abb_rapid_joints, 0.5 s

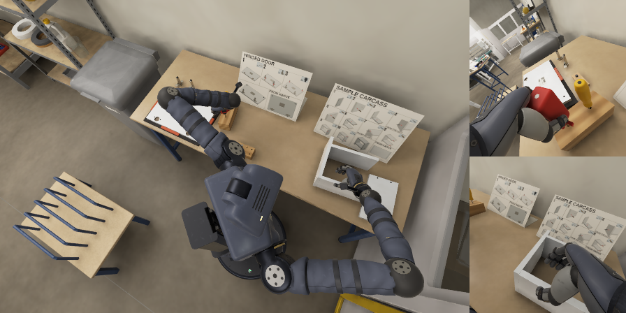R joints 112 25 -134 101 -22 13 154, 499 19 182, -26 31 -91, 64 76 8, 49, tips 15 15 124, 21 79 126, 4 79 125, -13 80 121, -28 82 110. L joints 50 125 -83 128 -120 83 -30, 151 624 172, 7 13 -99, 67 -74 -4, 25, tips 44 -29 120, 19 -74 126, 4 -64 123, -12 -65 121, -28 -67 109. Torso joints 720. Base. Camera 39 -175 1282, 5 41 -91, 92 -37 -11
T_ROB_R: MoveAbsJ [112.0,24.5,-133.9,100.6,-22.4,12.5,154.3], vmax, fine, tool0;
T_ROB_R: g_MoveTo 49.4;
T_ROB_R: Set_thumb [15.0,14.8,124.4];
T_ROB_R: Set_index [20.8,79.3,125.8];
T_ROB_R: Set_middle [4.1,79.0,125.2];
T_ROB_R: Set_ring [-12.7,79.6,121.4];
T_ROB_R: Set_little [-27.8,81.6,109.7];
T_ROB_L: MoveAbsJ [49.5,125.1,-82.8,127.5,-119.6,82.8,-29.8], vmax, fine, tool0;
T_ROB_L: g_MoveTo 24.8;
T_ROB_L: Set_thumb [44.3,-29.3,119.6];
T_ROB_L: Set_index [19.4,-74.3,126.0];
T_ROB_L: Set_middle [4.5,-63.8,123.2];
T_ROB_L: Set_ring [-12.2,-65.4,121.5];
T_ROB_L: Set_little [-27.7,-66.7,109.3];
Set_torso [719.7];
Set_base [0.0,0.0,0.0];

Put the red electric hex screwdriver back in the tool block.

T_ROB_R: MoveAbsJ [112.0,24.6,-133.9,100.6,-22.5,12.5,154.3], vmax, fine, tool0;
T_ROB_R: g_MoveTo 49.7;
T_ROB_R: Set_thumb [14.8,14.9,124.4];
T_ROB_R: Set_index [20.8,79.4,125.8];
T_ROB_R: Set_middle [4.1,78.4,124.8];
T_ROB_R: Set_ring [-12.7,79.7,121.4];
T_ROB_R: Set_little [-27.9,81.8,109.7];
T_ROB_L: MoveAbsJ [48.9,123.6,-84.9,127.0,-121.5,81.4,-27.7], vmax, fine, tool0;
T_ROB_L: g_MoveTo 9.9;
T_ROB_L: Set_thumb [33.7,-67.8,102.1];
T_ROB_L: Set_index [20.0,-42.7,115.5];
T_ROB_L: Set_middle [4.8,-56.2,120.0];
T_ROB_L: Set_little [-27.6,-66.6,109.3];
